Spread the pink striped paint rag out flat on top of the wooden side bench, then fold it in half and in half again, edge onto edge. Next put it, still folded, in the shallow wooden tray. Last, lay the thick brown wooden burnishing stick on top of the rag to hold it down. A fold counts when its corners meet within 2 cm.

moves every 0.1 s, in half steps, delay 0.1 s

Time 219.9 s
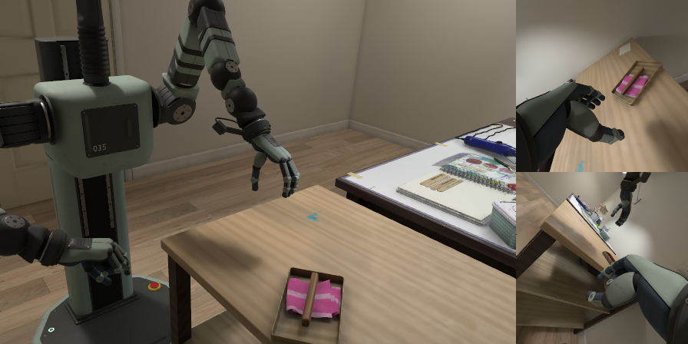C523 R439629415541591511587458524016t513520604i513559605m505537562r492533555e333572415 L512596452497597478413509549061t513498604i518424605m503424605r489423602e469512529

done
